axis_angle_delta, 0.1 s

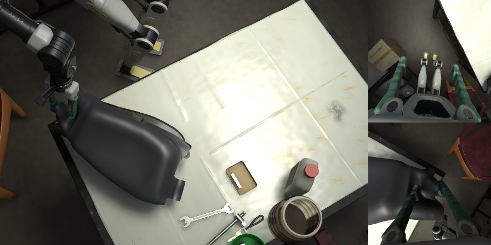R 49 -679 181, -12 -29 -95, -99 14 8, 51. L 429 79 393, 0 0 -100, 0 -100 0, 124. Camera 585 -1036 1541, -9 30 -95, 96 28 0

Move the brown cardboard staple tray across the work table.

right position: 0.1 0.9 3.4; rotation: 0.00 0.00 1.00 1.0; gripper: 9.1
left position: 0.0 0.1 0.0
